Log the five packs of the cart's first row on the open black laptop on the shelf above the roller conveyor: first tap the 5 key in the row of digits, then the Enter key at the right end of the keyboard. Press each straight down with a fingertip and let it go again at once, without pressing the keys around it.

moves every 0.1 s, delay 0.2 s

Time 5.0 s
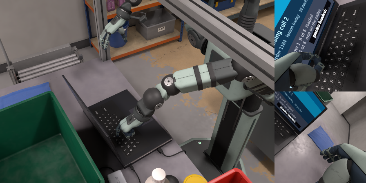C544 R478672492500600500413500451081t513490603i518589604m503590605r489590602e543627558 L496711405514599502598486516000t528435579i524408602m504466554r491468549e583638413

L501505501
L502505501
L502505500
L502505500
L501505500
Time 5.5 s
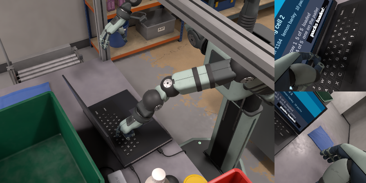C544 R478672493500600500413500451081t513490603i518589604m503590605r489590602e543627558 L496714405514599502598486516000t528435579i524408602m504466554r491468549e582639412

L501505500
L501504500
L501504499
L501504499
L501505499
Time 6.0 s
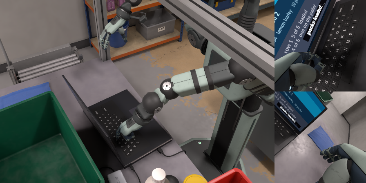C544 R478672493500600500413500451081t513490603i518589604m503590605r489590602e543627558 L496717405514599502598486516000t528435579i524408602m504466554r491468549e581640412

L502505500
L502504500i500499500
L502499500
Li500499499
Li500499499
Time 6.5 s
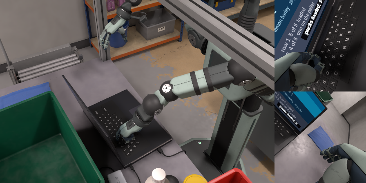C544 R478672493500600500413500451081t513490603i518589604m503590605r489590602e543627558 L496718405514599502598486516000t528435579i525407602m504466554r491468549e580640412

hold
Li499500500
Li499501500
hold
L501496500i500501500
L501491500
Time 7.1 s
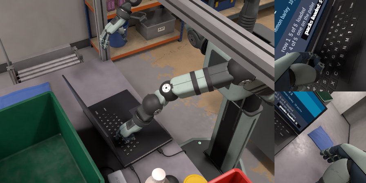C544 R478672493500600500413500451081t513490603i518589604m503590605r489590602e543627558 L496718405514599502598486516000t528435579i524407601m504466554r491468549e580640412

L501491500
hold
hold
hold
L501496503
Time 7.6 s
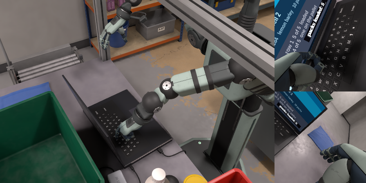C544 R478672493500600500413500451081t513490603i518589604m503590605r489590602e543627558 L495716405514599502598486516000t528435579i524408601m504466554r491468549e581639412

L500492507
L497490513
L494490518
L492492524
L491493528
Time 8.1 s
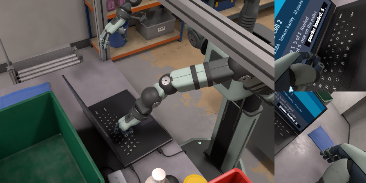C544 R478672492500600500413500451081t513490603i518589604m503590605r489590602e543627558 L494713409514599502598486516000t528435579i524408601m504466554r491468549e581638414

L490495531
L490496533
L490498534
L490499533
L491500529
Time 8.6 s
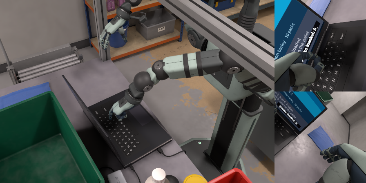C544 R478672493500600500413500451081t513490603i518589604m503590605r489590602e543627558 L487710428514599502598486516000t528435579i524408601m504466554r491468549e575640426

L491501527
L492503524
L494504520
L496504514
L498504509
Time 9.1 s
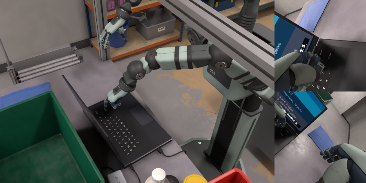C544 R478672493500600500413500451081t513490603i518589604m503590605r489590602e543627558 L482711442514599502598486516000t528435579i524408601m504466554r491468549e570644436

L500503504
hold
hold
hold
hold
L502502499
